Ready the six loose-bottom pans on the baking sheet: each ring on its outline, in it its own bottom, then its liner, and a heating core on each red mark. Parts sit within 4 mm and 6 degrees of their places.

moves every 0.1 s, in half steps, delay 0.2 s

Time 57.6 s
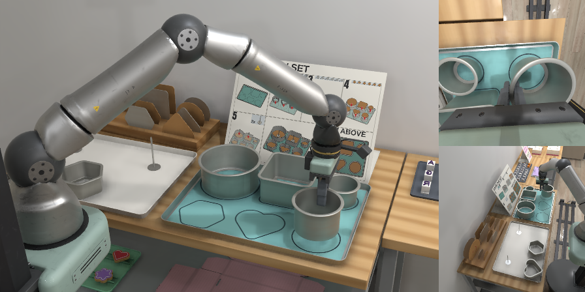C529 R558707546497600491464490407008e482602543

R500518500
R499516501
hold
R500502500
hold
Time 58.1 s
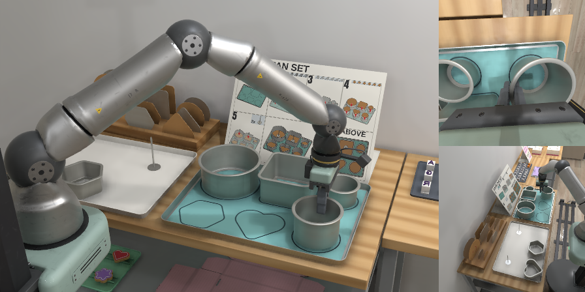C529 R558713546497600491464490407008e484604543

hold
R499500501
hold
hold
R501500501
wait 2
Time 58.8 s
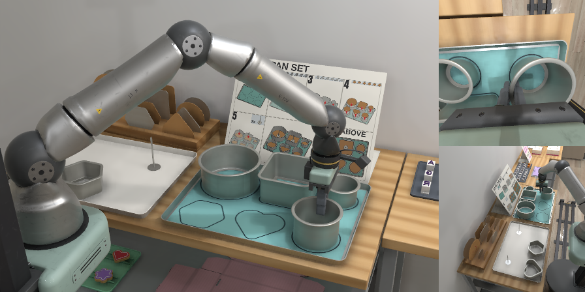C529 R558713546497600491464490407008e484604544

R500500500
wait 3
R500500500499500499522
hold
R499500499499500501500
hold
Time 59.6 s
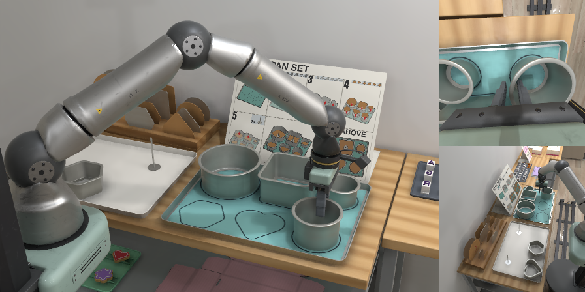C529 R558713546498599490464490407030e484604544

hold
hold
R499486501
R500472503
R500452503
R499436504500498500500
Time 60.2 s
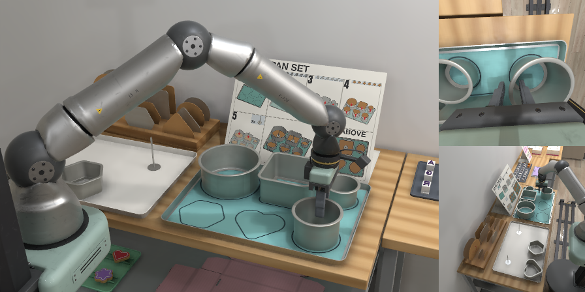C529 R558710546497599490464489407030e483603544

R480426511500492500500
R456432519501482501500
R436458527503474503500
R427486529503468503500
R422500530501466501500
